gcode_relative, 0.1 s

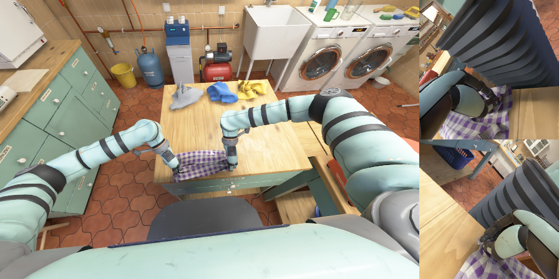R 321 -129 839, -4 0 -100, -100 5 4, 0, tips 9 39 101, 18 44 103, 5 50 106. L 316 113 854, -4 -3 -100, 73 68 -5, 0, tips 16 -42 101, 18 -49 106, 4 -35 100. Base. Head -6 54. Camera 97 -7 1425, 53 -6 -85, -10 -100 1

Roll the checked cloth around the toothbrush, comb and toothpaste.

T1 G91 G1 X-0.1 Y-0.3 Z4.2
